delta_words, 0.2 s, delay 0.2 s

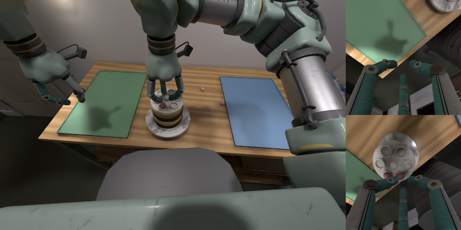R -24 292 286, 0 100 0, 22 0 -97, 23, tips 0 -20 145, 17 10 145, -17 10 145. L -319 299 286, 0 100 0, 95 0 -30, 32, tips 0 24 147, 21 -12 146, -21 -12 147. Base. Camera 512, 0 81 58, 100 0 0

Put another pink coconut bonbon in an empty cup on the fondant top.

R right 104 near 15 tipaway 0 open 5t500499501i502501501m498501501 L right 1 tipaway 0 close 1i499500500m500500500 B500500500
